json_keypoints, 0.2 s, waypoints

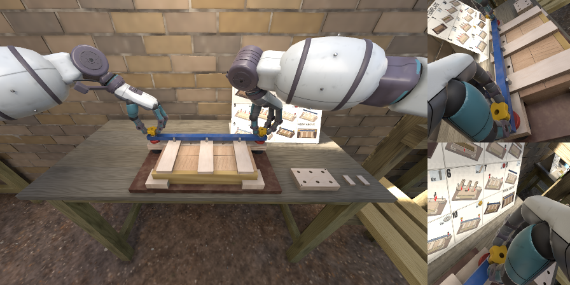R 764 -99 126, 0 0 -100, 49 -87 0, 28, tips 21 33 153, 30 82 154, 5 80 153. L 698 327 128, 1 0 -100, -35 94 0, 29, tips 23 -34 153, 30 -83 154, 6 -84 154. Camera 265 13 418, 79 12 -60, 15 -99 0
{"right": {"points": [763.9, -98.8, 245.9, 752.1, -77.8, 125.9, 775.6, -119.3, 125.8], "thumb": [21.0, 33.1, 152.8], "index": [30.5, 82.4, 154.1], "middle": [5.1, 79.9, 153.4]}, "left": {"points": [697.0, 326.4, 247.7, 689.4, 349.6, 127.6, 706.5, 303.5, 127.7], "thumb": [22.8, -34.4, 152.9], "index": [30.2, -83.4, 153.8], "middle": [5.7, -84.3, 154.0]}}

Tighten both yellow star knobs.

{"right": {"points": [764.9, -98.7, 244.1, 751.2, -75.0, 124.2, 777.8, -121.8, 124.0], "thumb": [21.0, 29.1, 152.7], "index": [30.5, 87.5, 154.1], "middle": [5.0, 86.0, 153.4]}, "left": {"points": [697.6, 326.4, 246.7, 688.9, 352.2, 126.7, 708.0, 300.9, 126.7], "thumb": [22.2, -29.4, 152.9], "index": [29.8, -87.8, 153.8], "middle": [5.7, -89.4, 154.0]}}
